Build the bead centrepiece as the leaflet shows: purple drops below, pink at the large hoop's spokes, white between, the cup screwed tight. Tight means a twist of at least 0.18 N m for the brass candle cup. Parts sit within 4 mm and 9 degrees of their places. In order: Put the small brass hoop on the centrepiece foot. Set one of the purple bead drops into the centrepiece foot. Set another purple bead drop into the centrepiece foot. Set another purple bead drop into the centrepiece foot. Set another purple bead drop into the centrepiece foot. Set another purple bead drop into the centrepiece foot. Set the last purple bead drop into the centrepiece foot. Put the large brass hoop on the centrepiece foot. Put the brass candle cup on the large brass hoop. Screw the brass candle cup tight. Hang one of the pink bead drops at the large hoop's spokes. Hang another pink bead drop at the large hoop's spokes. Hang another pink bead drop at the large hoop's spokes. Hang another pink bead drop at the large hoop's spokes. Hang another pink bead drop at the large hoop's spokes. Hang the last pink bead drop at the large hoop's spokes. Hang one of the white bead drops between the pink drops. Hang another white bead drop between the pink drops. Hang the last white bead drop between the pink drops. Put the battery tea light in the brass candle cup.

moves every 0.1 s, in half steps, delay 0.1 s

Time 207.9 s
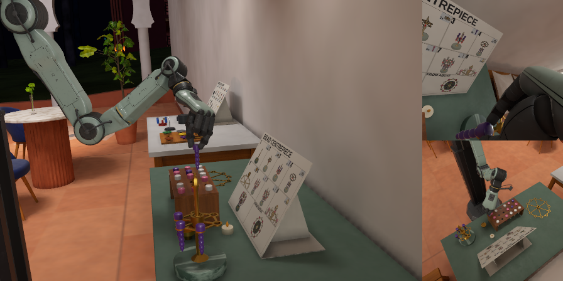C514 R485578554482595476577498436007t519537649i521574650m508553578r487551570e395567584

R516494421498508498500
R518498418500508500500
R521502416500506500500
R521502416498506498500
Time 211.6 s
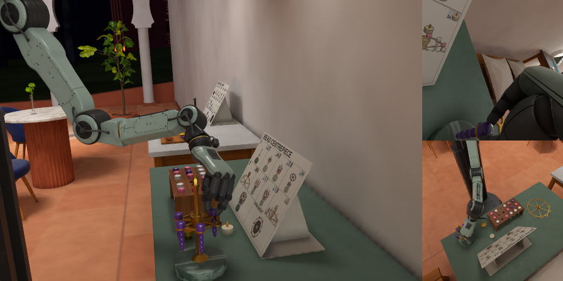C514 R496611506480595477569497428007t519537649i521575650m509553581r487550572e402563566

R500500500i500501500
Rt500499500
Rt500499500i500501500
Rt500499500i499502500
Rt500495500i499505500
Rt501493500i499506500m500500503r500499503
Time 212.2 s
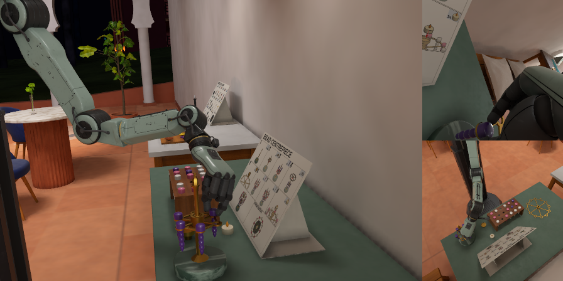C514 R496611506480595477569497428011t518535649i521578650m509553581r487550572e402563566

Rm499501504r500499505
Rm499501504r500499505
Ri500501500m500500503r500500504
hold
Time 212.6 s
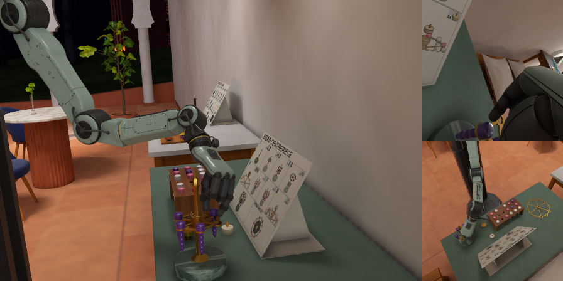C514 R496611506480595477569497428020t519529649i520583650m508554585r487548578e402563566

Rm500500502
Rm500500502
Rm500500502
hold
Rm500500501
R500494500
R500486500
R502470498i500501500
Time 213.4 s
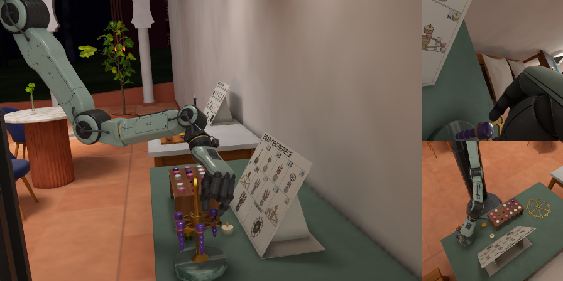C514 R496611506480595477569497428020t519529649i520584650m508553589r487549579e402563566

R500450498
R500432500t500499500
R500420500
R500414502
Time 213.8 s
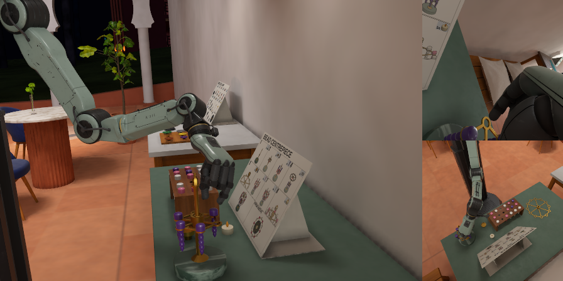C514 R496600506480595477569497428021t519528649i520585650m508553589r487549579e403562566

R501412506
R497420521500498502500
R488438542
R486460563500496502500
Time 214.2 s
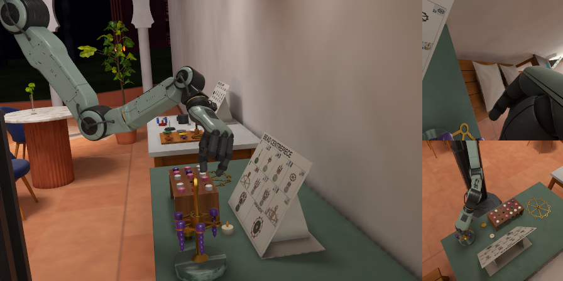C514 R495582508480595477570497428022t519528649i520585650m508553589r487549579e407559565

R484482577500494502500
R483496586500494502500
R483502586502496502500
R483502586502496502500
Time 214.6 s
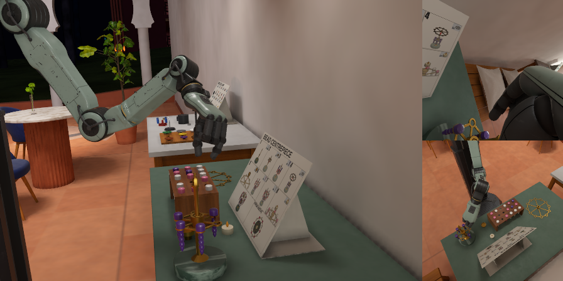C514 R492576524481595476572497431022t519528649i520585650m508553589r487549579e404562572

R483500588500494502500
R481502588500494502500
R479504588500496500500
R478508589502496500500
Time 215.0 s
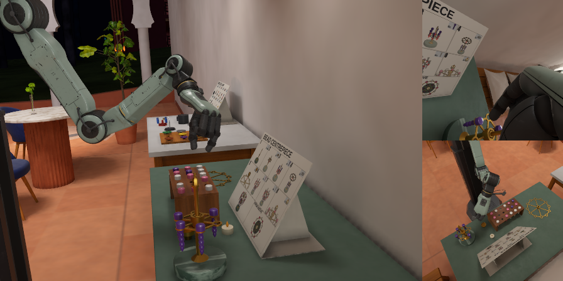C514 R488576543482595475575497434022t519528649i520585650m508553589r487549579e399565579

R479512586502494502500
R481518586500494502500
R483522586500496502500
R485528583500496502500
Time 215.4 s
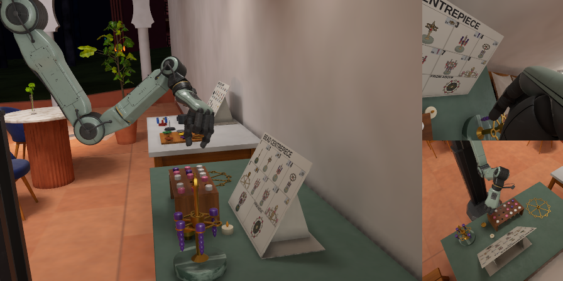C514 R484578562483595474578496437022t519528649i520585650m508553589r487549579e393568586

R486530581502496502500
R484532579502494500500
R482536580
R482540580500496502500
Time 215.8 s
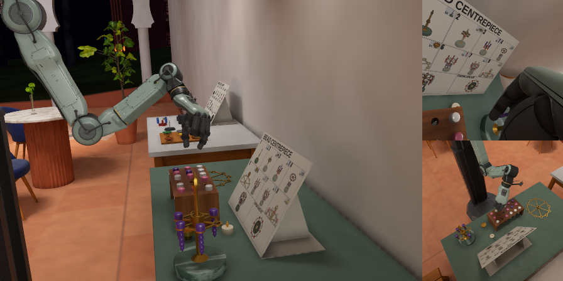C514 R480585581484595474580497440022t519528649i520585650m508553589r487549579e388570592

R482544580502496502500
R484550575502496500500
R483550572
R484552567502498500500
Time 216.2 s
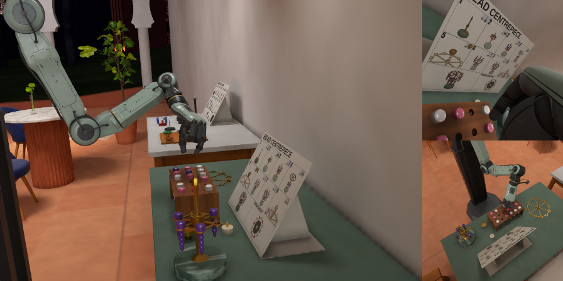C514 R476595598485595473582497442022t519528649i520585650m508553589r487549579e384571596

R487556561
R489560546502498502500
R494562525
R499554508
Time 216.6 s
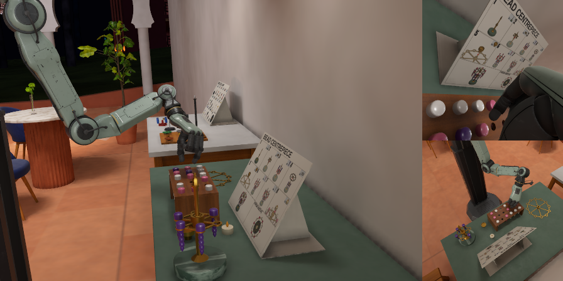C514 R473607612485595473582497443022t519528649i520585650m508553589r487549579e382571599

R500536502
R500520500
hold
hold
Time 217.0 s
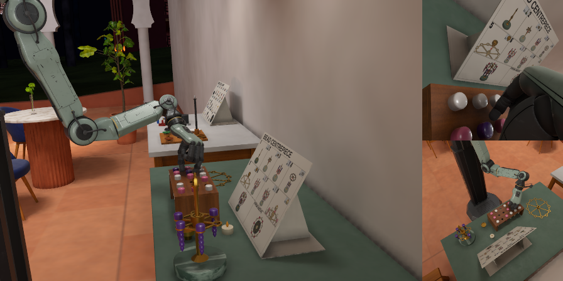C514 R473616613484595474583498444022t519528649i520585650m508553589r487549579e381571599

hold
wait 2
R500500498
hold
hold
